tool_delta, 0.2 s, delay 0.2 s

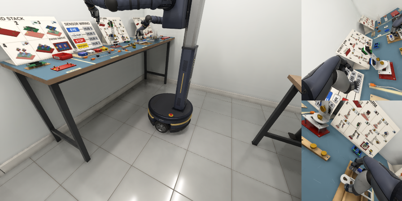R -123 217 1614, 0 100 1, -88 0 47, 46, tips 15 16 125, 24 77 125, 6 77 125, -10 40 66, -22 39 60. L -477 45 1353, -3 97 26, 11 26 -96, 19, tips 15 -23 124, 15 -71 126, 6 -43 74, -10 -40 66, -21 -39 60. Base. Camera 1127, 1 55 83, 100 -2 0

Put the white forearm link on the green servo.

R500500507501500501500t500500500i500500500r500500500l500500500 L500500500500500500499t500500500i500501500m500500500r500500500l500500500 B500500500
